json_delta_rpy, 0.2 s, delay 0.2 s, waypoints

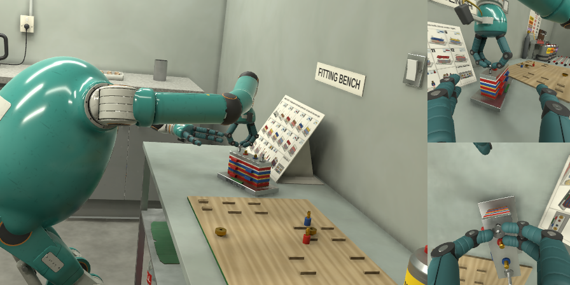R 629 -82 125, 0 0 -100, 100 -7 0, 12, tips 0 -17 130, 12 12 131, -12 13 131. L 556 10 129, 42 -90 -9, -91 -42 0, 126, tips 0 75 145, 12 -74 147, -12 -74 147. Base. Camera -487 -1551 583, 55 80 -24, 84 -54 11

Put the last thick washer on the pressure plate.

{"right": {"position": {"x": -0.1, "y": 0.0, "z": -7.5}, "rotation": {"roll": 0.0, "pitch": -0.1, "yaw": -0.3}, "grip": 0.07, "thumb": {"thumb_x": 0.0, "thumb_y": 2.0, "thumb_z": -1.5}, "index": {"index_x": 0.0, "index_y": -1.3, "index_z": -0.5}, "middle": {"middle_x": 0.0, "middle_y": -1.6, "middle_z": -0.8}}, "left": {"position": {"x": 0.7, "y": 0.0, "z": 0.0}}, "base": {"forward": 0.1, "left": 0.2, "turn_left": 0.0}}
